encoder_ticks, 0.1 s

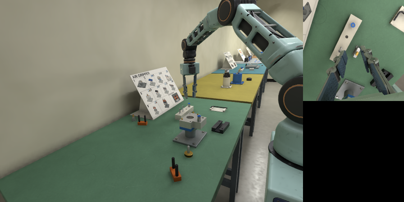R joints 40 45 1 66 -1 70 7, 502 -390 132, -1 1 -100, -72 -69 0, 36. Torso joints 356. Base. Camera 115 488 400, 58 -76 -30, -80 -59 -8
2505,2556,2059,2799,2041,2848,2126,36,356,0,0,2048

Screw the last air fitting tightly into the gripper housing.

2534,2670,2095,2632,2007,2890,1927,36,356,0,0,2048
